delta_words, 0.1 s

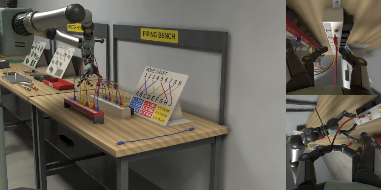R -339 267 2508, -8 74 66, 9 67 -74, 0, tips 0 -11 129, 23 77 145, 0 5 131, -23 78 145. L -312 471 2548, 27 76 -59, 91 0 42, 28, tips 0 24 145, 23 -103 129, 0 -22 146, -23 -102 129. Base. Camera 608, 0 21 98, 100 0 0

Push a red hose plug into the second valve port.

R right 0 open 1t500504498i500501500m500494496r500500500 L right 0 close 1t500500500i500500500m500500500 B500500500
